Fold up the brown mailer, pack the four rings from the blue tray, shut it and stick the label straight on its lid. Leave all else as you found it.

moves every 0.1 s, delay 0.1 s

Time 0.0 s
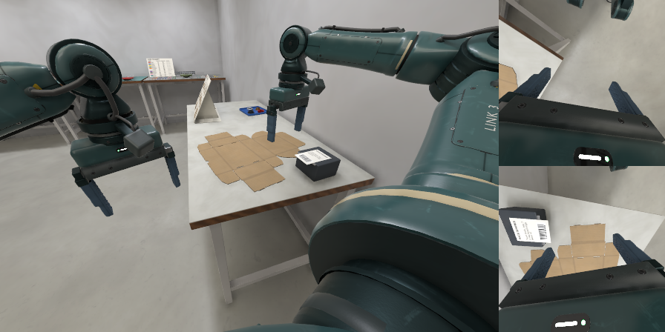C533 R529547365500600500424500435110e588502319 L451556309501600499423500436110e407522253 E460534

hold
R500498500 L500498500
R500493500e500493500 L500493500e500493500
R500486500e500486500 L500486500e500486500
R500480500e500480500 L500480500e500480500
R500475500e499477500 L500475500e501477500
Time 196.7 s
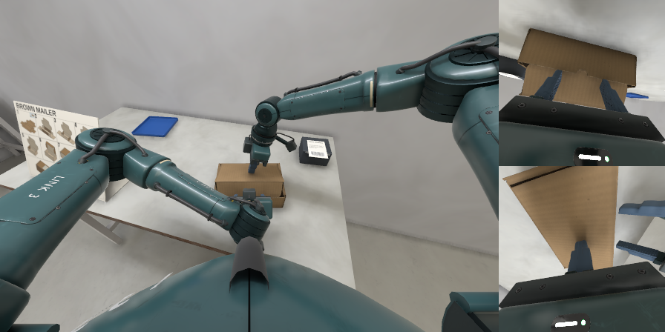C544 R504599345479598501501501400000e574515308 L502606325500568574400500499072e435548311 E500545

R500513494e497504502 L490488481
R500520493 L491490483
R500521494 L493493488
R500520495 L496497493
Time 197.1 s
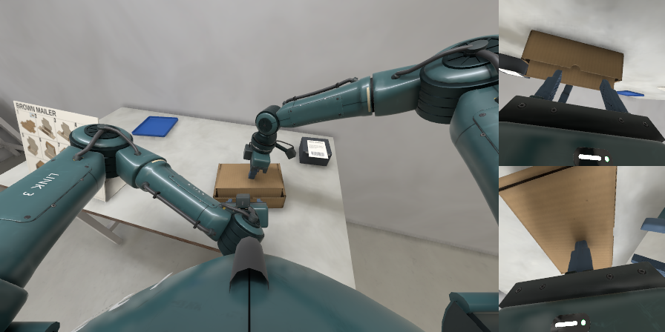C544 R504604343479598501501501400000e574516309 L498602318500568574400501500072e434547311 E500545

R500516496 L498499498
R500511496
R501503497
R501494499
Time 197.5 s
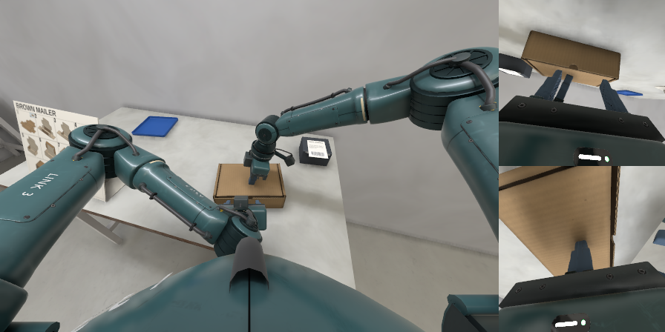C544 R504609342479598500502501400000e573519310 L498602317500568574400500499072e434547311 E500545

R500486500
R499482500
R500486500500500499500
R500492501
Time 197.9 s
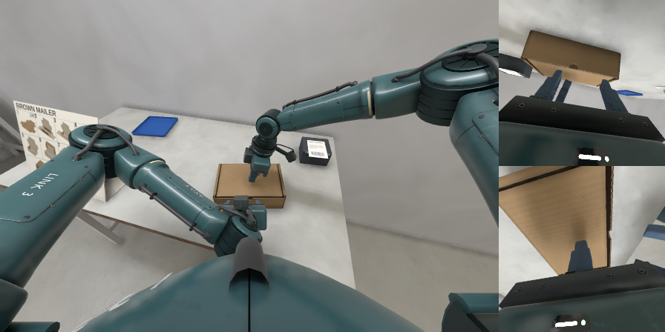C544 R504604342479598500502501400000e574517309 L498602317500568574400500499072e434547311 E500545

hold
hold
R501500501501500500500
R509500505505500501500e506493497
R519499510510500501514e516488493
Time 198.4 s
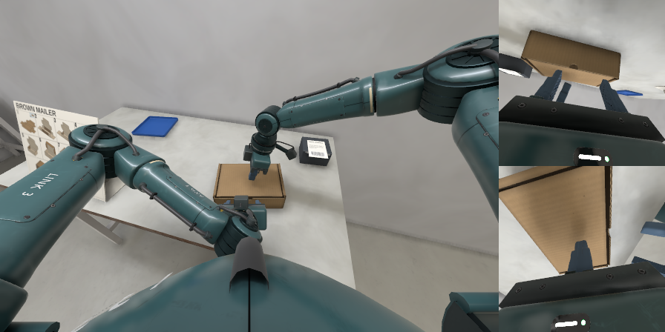C544 R504603342479598501502502400000e575515308 L498602317500568574400500499072e434547311 E500545

R535497518519499502511e534491488
R548496523526499503525e551499482
R554497525529499503500e556502477
R554498524528498503520e553509475
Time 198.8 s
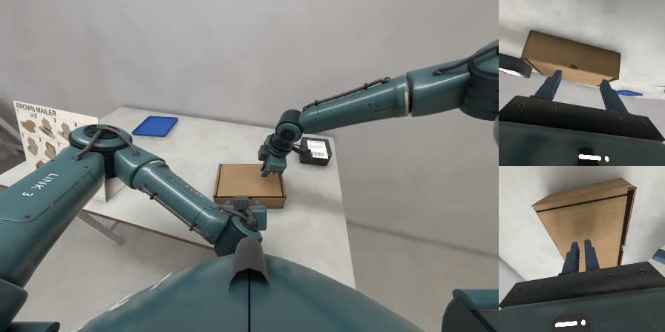C544 R517602349477594524502525403016e588513304 L498602317500568574400500499072e434547311 E500545

R551500521528498503500e556529472
R550504519527498503500e561552465
R549506517527499503500e557563458
R549506516526500502500e545557455 Le501499500
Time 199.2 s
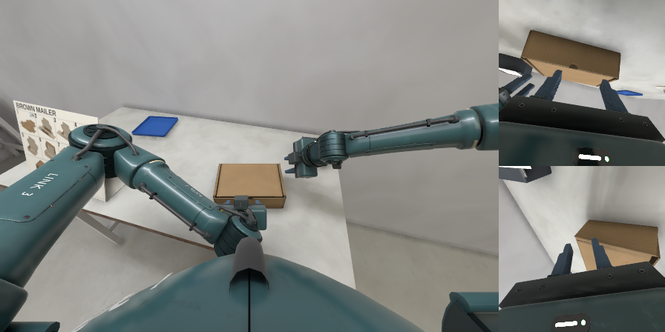C544 R538602357471577558502561420036e611524292 L498602317500568574400500499072e434547311 E500545

R547506513526500502500
R543506511524499501500
R537504508520499501500
R531503507517499501500
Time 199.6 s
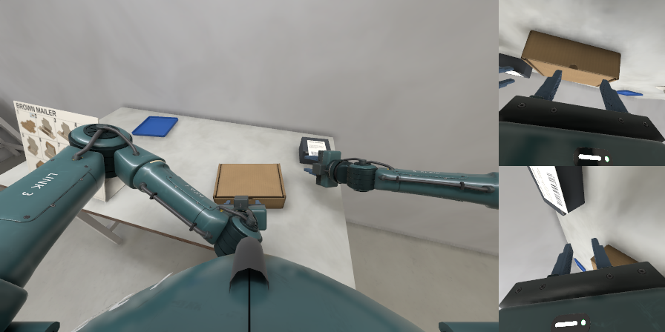C544 R558605363469551580500584446036e626544274 L498602317500568574400500499072e434547311 E500545

R529502506516499501500 L500500500
R529503505516499501500
R527503504515499502500
R526503503514500502500
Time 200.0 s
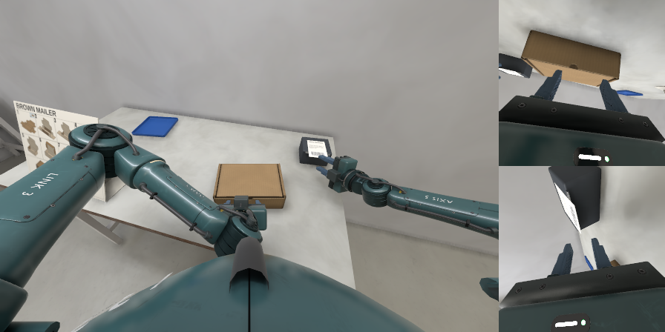C544 R570606365467531589499595467036e629555263 L498602317500568574400500499072e434547311 E500545

R521502502512500501500e499519485
R512501500507499500500
R505501500503499500500
hold
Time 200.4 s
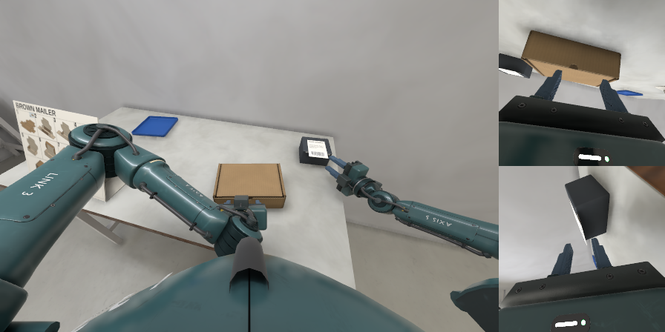C544 R579606366466516593498598482036e629562257 L498602317500568573400500499072e434547311 E500545

hold
hold
R498501503
R497503508
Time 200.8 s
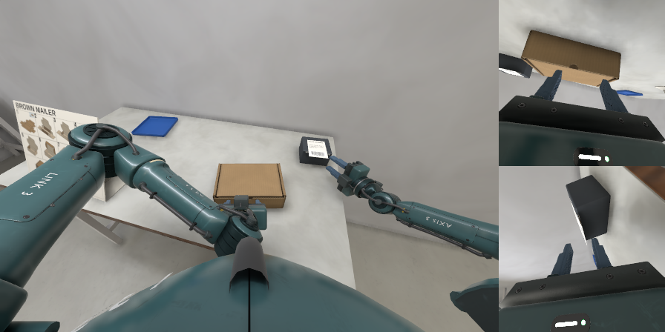C544 R579606366466515593498599483036e629562257 L498602317500568574400500499072e434546311 E500545

R495505515
R493505519
R492504521
R492503520
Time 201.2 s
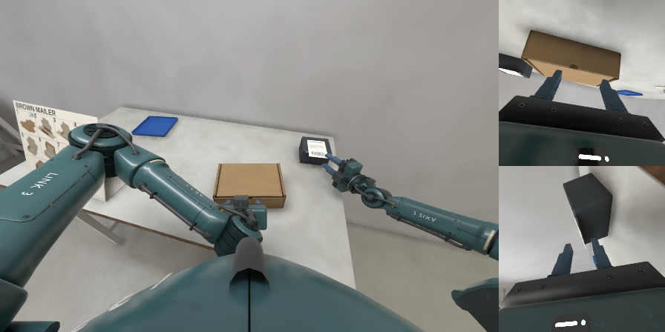C544 R577608372466515593498599483036e626565260 L498602317500568574400500499072e434546311 E500545

R494502516
R496502512
hold
hold
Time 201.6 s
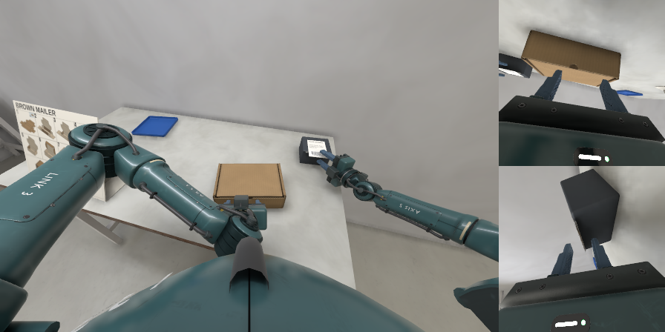C544 R575609379466515593498599483036e623569266 L498602317500568574400500499072e434547311 E500545

R501500500
hold
hold
R500500500500500500464
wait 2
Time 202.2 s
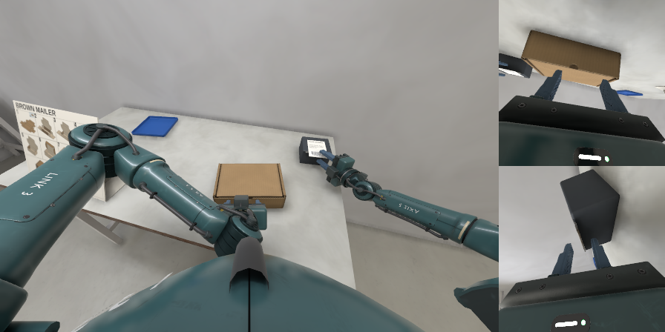C544 R575609379466515593498599483030e622569266 L498602317500568574400500499072e434547311 E500545

hold
hold
hold
hold
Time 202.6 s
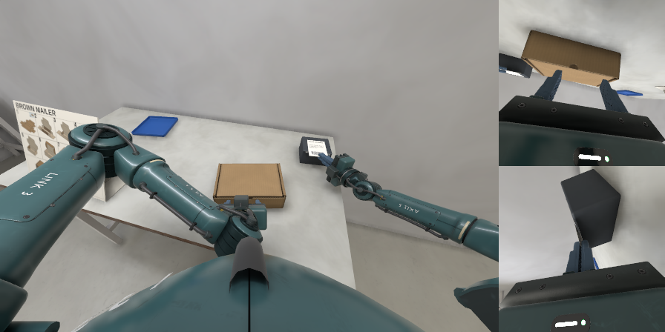C544 R575608379466514593498599484000e622569266 L498602317500568574400500499072e434547311 E500545

hold
R500502500
R500499500
R500493501
R500485503
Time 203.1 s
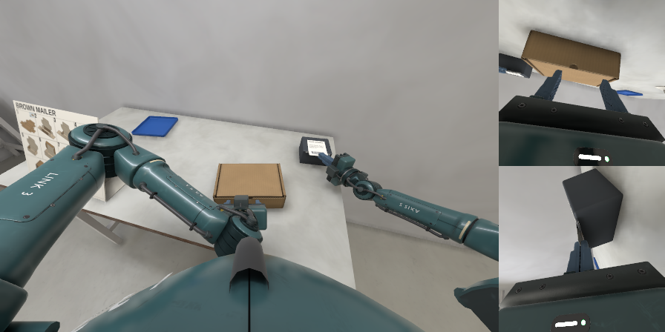C544 R575608379466515593498599484000e622569266 L498602317500568574400500499072e434547311 E500545

R500478505
R501475505
R502472505
R501469504
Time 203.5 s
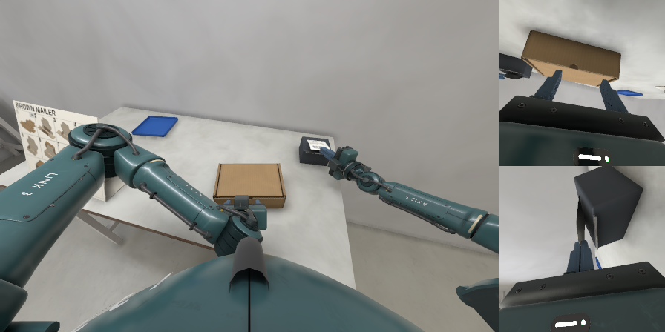C544 R575601380466515593498599483000e624565266 L498602317500568574400500499072e434546311 E500545

R500467503
R500470501
R500475501
R500484500
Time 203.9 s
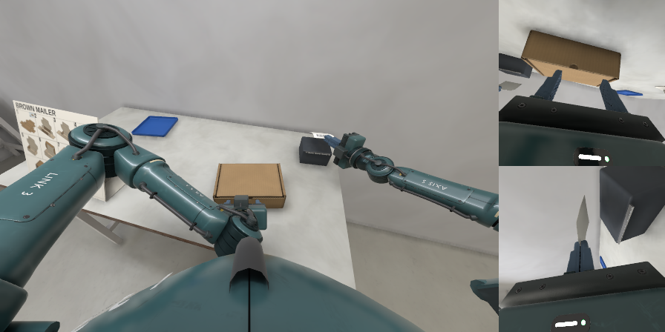C544 R575586382466515593498599483000e628555267 L498602317500568574400500499072e434547311 E500545

R500492500
R500498500
hold
hold
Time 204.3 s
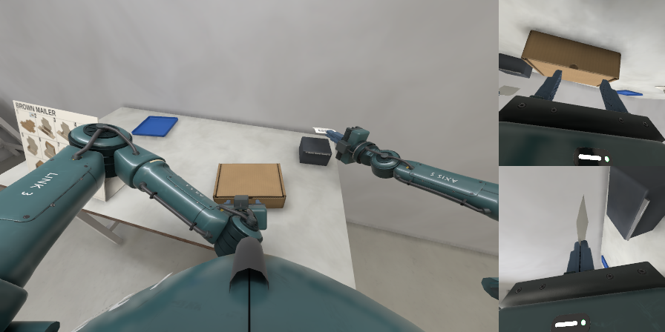C544 R575583382466515593498599483000e628553267 L498602317500568574400500499072e434546311 E500545

hold
R491501495 L498499505499505502500
R481502488500499500500 L496499511497512504486
R466503480500498500500 L492498519493520507500
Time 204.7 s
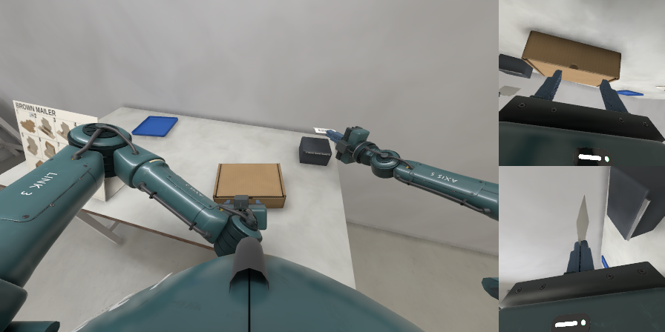C544 R573583380466515593498599483000e628553267 L497601318502568573400498504072e430544311 E500545

R454505473500497500500 L489497525490527509464e451464489
R445507467501496500500 L487496530489532510500e449460482
R443508465500495500500e493506511 L486496531489534511475e456460481
R445508466500496500500e490507513 L486495529489534511500e470463480
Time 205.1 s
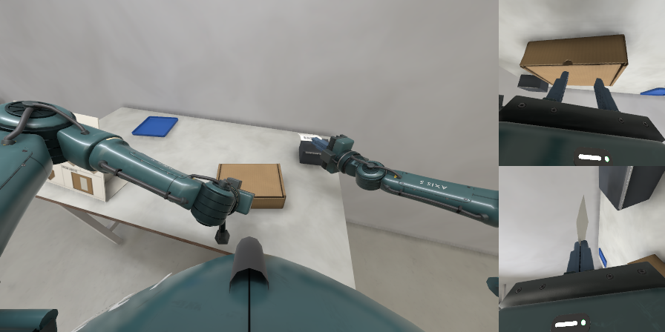C544 R557585371462515591498599484000e627553269 L493601327516577561408490537044e415532307 E500545

R448504468500496500500e488508515 L487494528489533510500e484461485
R451508469500496500500e486514515 L487496525490530509500e495468490
R455506472500496500500e485515516 L488494524491528508500e500479496
R456506473500497500500e482516516 L488495523491527508500e502493499
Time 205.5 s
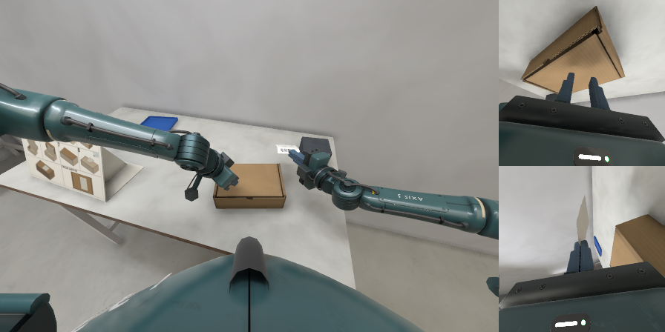C544 R535588357457515589500599483000e623557275 L488599339527588538436487576028e407518300 E500545

R455506473500497500500e479518518 L487496524491528509500e501512504
R453506472500496500500e475520518 L487497524491529510500e504524508
R455505473500496500500e474520517 L486497522491528509500
R461504476500497500500e474518515 L487496519491526508500
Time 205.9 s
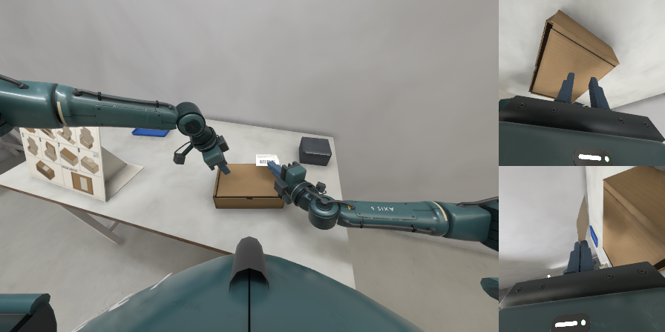C544 R516591345453515587500599483000e614565282 L482597349526595516471492595028e408521301 E500545

R473503483500498500500 L490497514494519506500
R485501491 L495498508497511503500
hold
R499500499
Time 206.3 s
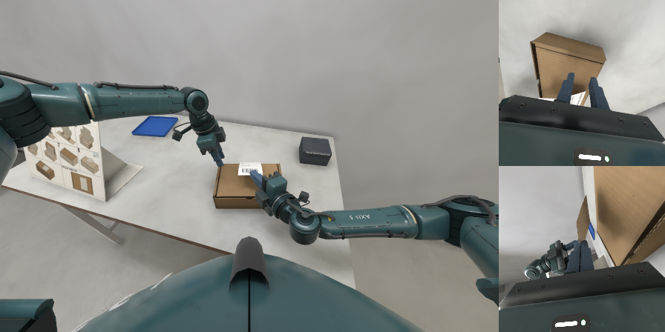C544 R504592338450515585501599483000e605571286 L478596355520598500499500600028e413524305 E500545

R500500500 L500500500
hold
hold
R500502500
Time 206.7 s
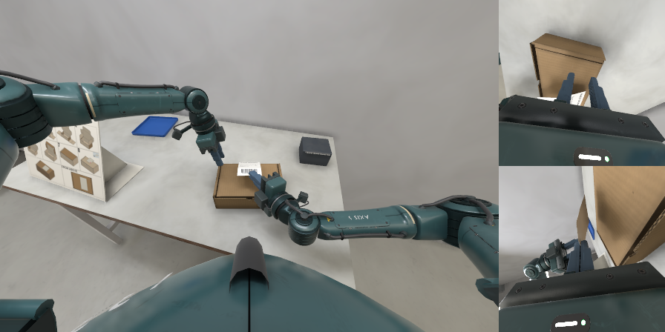C544 R504592338450515585501599483000e605571286 L478596356520598500499500600028e413524305 E500545

R500505501
R499510501 L502501500
R499514501 L506502500
R500516500 L516505500
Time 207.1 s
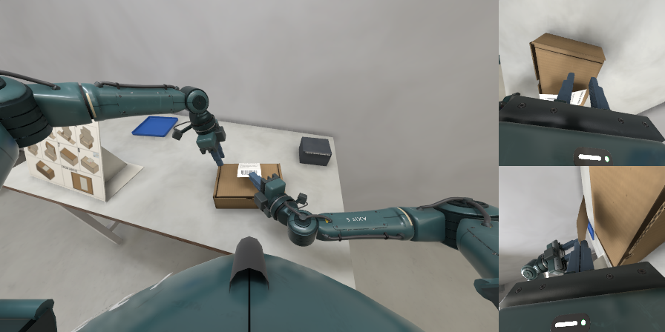C544 R504595338450515585501599483000e605572286 L478596356520598500499500600028e413524305 E500545

R500514499 L528509500
R500512498 L539512499
R500512497 L545514499e538507513
R500512497 L541513499e535506510
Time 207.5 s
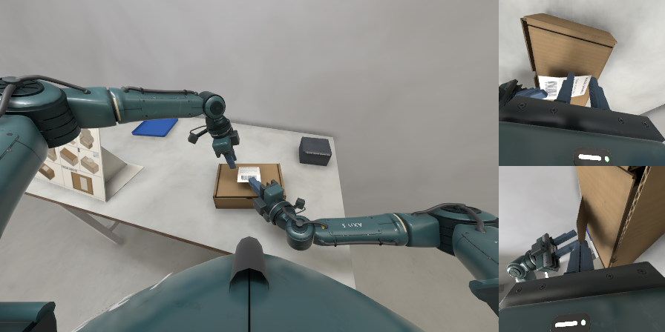C544 R504600338450515585501599483000e604575284 L491600355520598500499500600028e421527308 E500545

R501511497 L531510499e527507507
R500510498 L518508499500500500500e515506503
R500508498 L508508500e509504502
R500505499 L502511500
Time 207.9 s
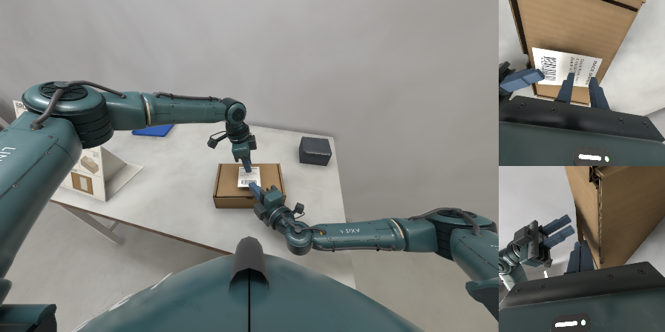C544 R504605337450515585501599483000e604577283 L502604355520598500499500600028e433530311 E500545

L500514500
L500514500
R499500500500500500514 L500512500
R499499500500500500509 L500509500
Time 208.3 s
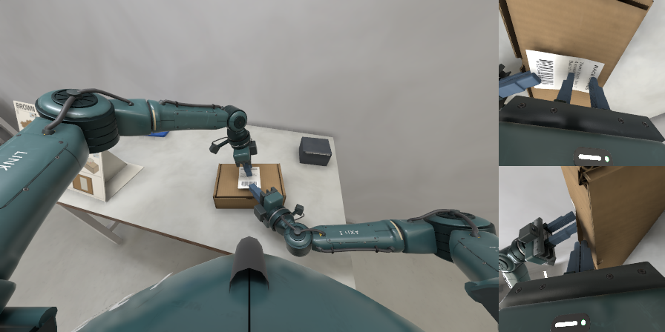C544 R504606337450515585501599483001e604578283 L503609355520598500499500600029e434532312 E500545

hold
hold
hold
R502500499
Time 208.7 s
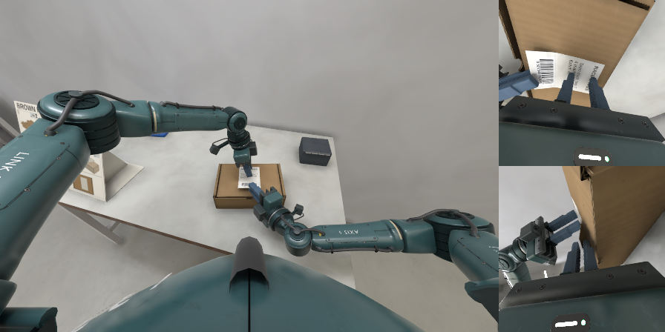C544 R503606337450515585501599483008e603578283 L503609355520598500499500600028e434533312 E500545

R504500497
R507499492
R510498488e510496494 L500505500
R516495486e515492491 L499501499
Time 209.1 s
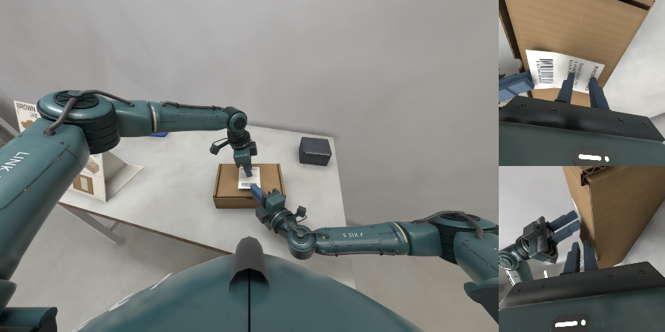C544 R506605334450515585501599483008e605577282 L503609355520598501499500600028e434532312 E500545

R523491486500500500509e522488487 L499496497
R531488486e529483481 L499490490
R537484486500500500515e534477475 L500485482
R537484488e532474473 L500488475
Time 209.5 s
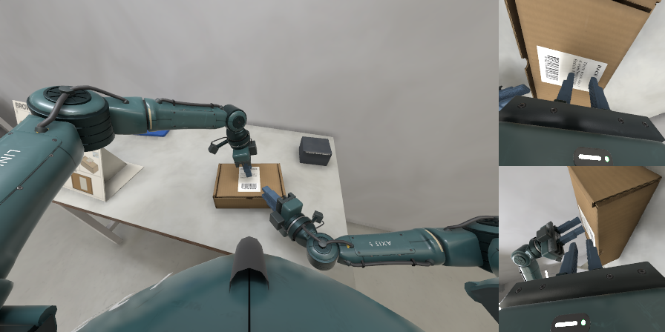C544 R516601328450515585501599483022e614572276 L502606352520598500499500600028e433531311 E500545

R533487490501500501504e527476474 L500495472
R523492493 L500503475
R513495496500500500500 L500510483
R505498499 L501513491
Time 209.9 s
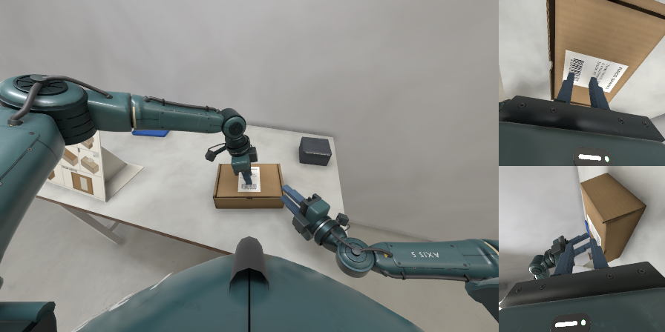C544 R528596324450515585501599484030e625563266 L502605342520598500499500600028e428526310 E500545

L500515496
L500512499
L500507500
L500506500
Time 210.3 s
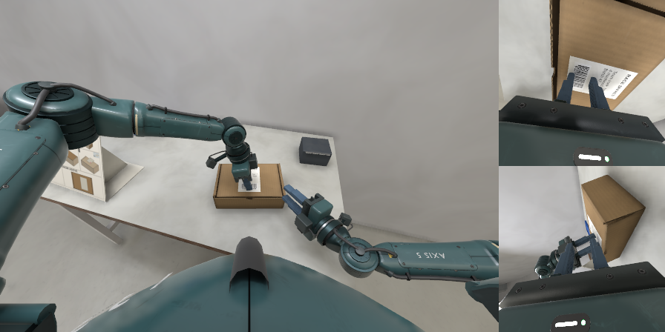C544 R529596324450515585501599483030e626562265 L502610341520598500499500600028e428529311 E500545

hold
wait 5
R502499502 L500501500
R504497501500500500507 L499494500e499493499
R507494501 L496483499
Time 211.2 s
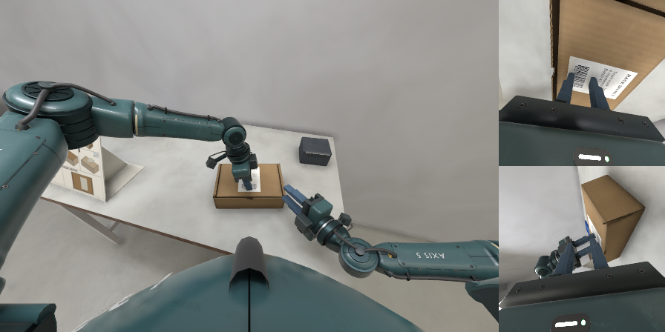C544 R529596324450515585501599483032e627561264 L502610340520598500499500600028e428528310 E500545

R509491499500500500513 L491472498500500500503
R511490500 L479471495
R512490500500500500514 L466474492500500500514
R511491500 L456477489e457485480
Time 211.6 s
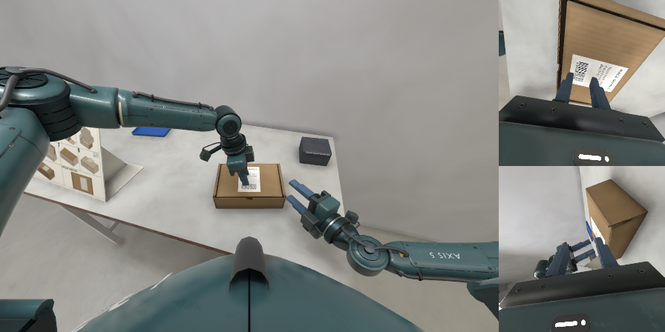C544 R532593324450515585501599483049e629558261 L498601340519598500499500600031e422523308 E500545

R510491500500500500512 L450479488500500500515e456486476
R508493500 L448480487e455490472
R506495500 L449481486499501500514e456494469
L455484487e463498471
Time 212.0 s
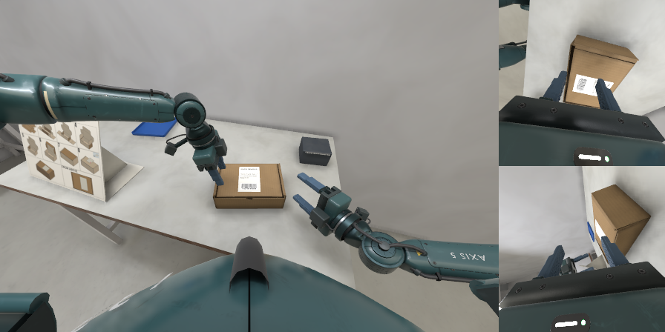C544 R537589324450515585501599483070e632553257 L478591335520598501499499600055e404517298 E500545

L464487490499500501506e471499475
L477492494e483499484
L489497498e492499492
Le498499498
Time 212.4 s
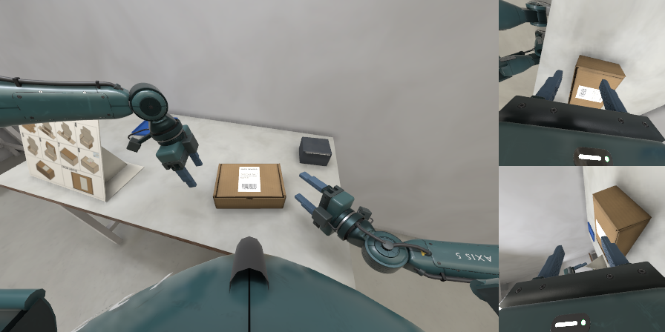C544 R538589324450515585501599483070e632553256 L464586330520598500500500600070e392517288 E500545

L499500500500500500500
hold
hold
hold
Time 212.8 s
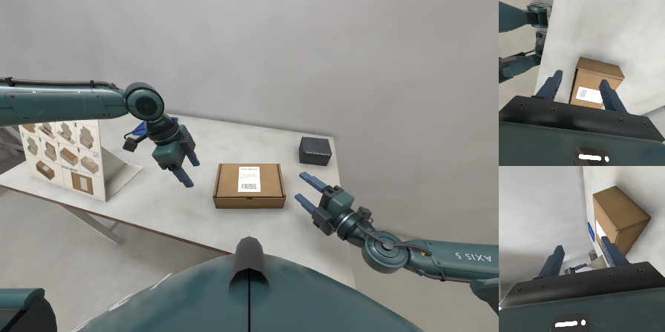C544 R537589324450515585501599483070e632553256 L462586330520598500500500600070e391517287 E500545

hold
hold
hold
hold
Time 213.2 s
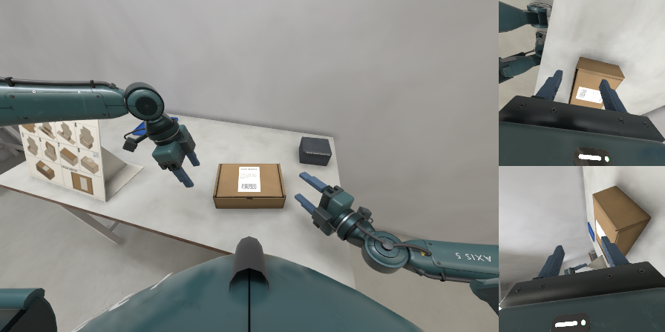C544 R537589324450515585501599483070e632553256 L462585330520598500500500600070e391517287 E500545

hold
hold
hold
hold
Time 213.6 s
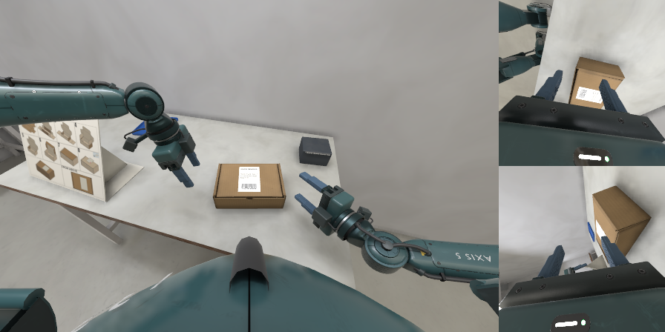C544 R537589324450515585501599483070e632553256 L462586330520598500500500600070e391517287 E500545

done
